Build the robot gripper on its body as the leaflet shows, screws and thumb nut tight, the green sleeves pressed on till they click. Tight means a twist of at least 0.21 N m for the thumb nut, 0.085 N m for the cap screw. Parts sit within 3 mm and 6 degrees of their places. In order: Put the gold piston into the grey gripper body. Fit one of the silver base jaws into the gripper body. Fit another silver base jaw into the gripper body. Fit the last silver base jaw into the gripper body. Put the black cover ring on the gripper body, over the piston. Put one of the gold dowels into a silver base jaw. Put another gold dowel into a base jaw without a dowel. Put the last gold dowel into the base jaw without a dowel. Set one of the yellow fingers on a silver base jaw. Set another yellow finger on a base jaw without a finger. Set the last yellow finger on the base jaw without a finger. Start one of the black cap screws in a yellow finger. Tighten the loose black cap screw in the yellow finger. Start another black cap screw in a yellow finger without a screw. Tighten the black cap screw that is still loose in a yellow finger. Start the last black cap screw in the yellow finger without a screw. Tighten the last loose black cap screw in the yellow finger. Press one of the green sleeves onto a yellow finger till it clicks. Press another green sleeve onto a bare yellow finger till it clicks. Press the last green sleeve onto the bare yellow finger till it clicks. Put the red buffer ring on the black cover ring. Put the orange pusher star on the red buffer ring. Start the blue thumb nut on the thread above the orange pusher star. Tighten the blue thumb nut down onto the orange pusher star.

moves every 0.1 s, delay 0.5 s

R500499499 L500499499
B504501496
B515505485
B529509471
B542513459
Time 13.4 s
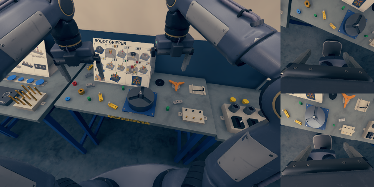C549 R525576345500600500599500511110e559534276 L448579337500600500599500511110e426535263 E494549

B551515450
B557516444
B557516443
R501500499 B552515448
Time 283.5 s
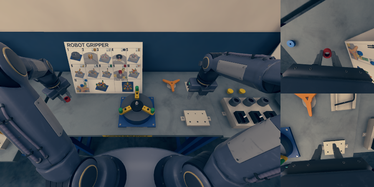C555 R567634338500600500600500500036e571533271 L399647344500600500550500587028e429540290 E500554

L556487492
L555488492
L554488492e518496492
L554487492
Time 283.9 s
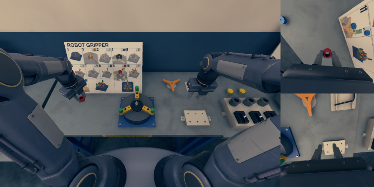C555 R567634338500600500600500500036e571533271 L422642341499600500550500587028e436534281 E500554

L555487492
L556487493
L556487493
L555487492
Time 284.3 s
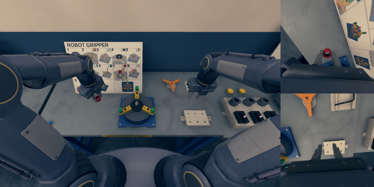C555 R567634338500600500600500500036e571533272 L446637338499600500550500587028e441532275 E500554

L553489492
L542497494
L528505495
L514508498
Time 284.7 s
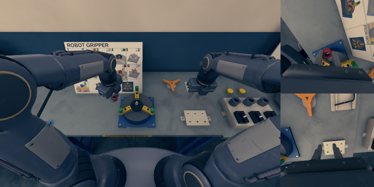C555 R567634338500600500600500500036e570533272 L469632336499600500550500587028e449531272 E500554

L504505499
L499502499
hold
hold
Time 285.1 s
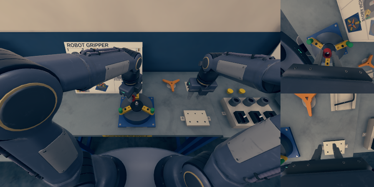C555 R567634338500600500600500500036e570533272 L491628333499600500550500587028e459531272 E500554

hold
hold
hold
L498500500
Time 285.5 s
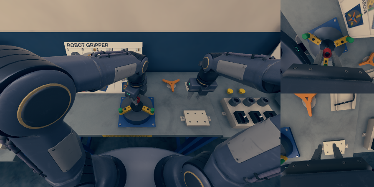C555 R567634338500600500600500500036e570533272 L495630333500600500550500587028e462532273 E500554

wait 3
L499504499
L499508499
L499513499
L499515499
L499516498
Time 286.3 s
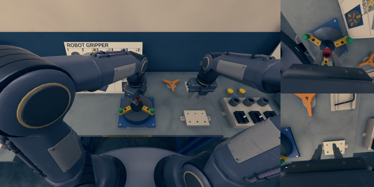C555 R567634338500600500600500500036e570533272 L494630333500600500550500587028e462532273 E500554

L499515498
L499513499
L499510499500500500510
L499505499
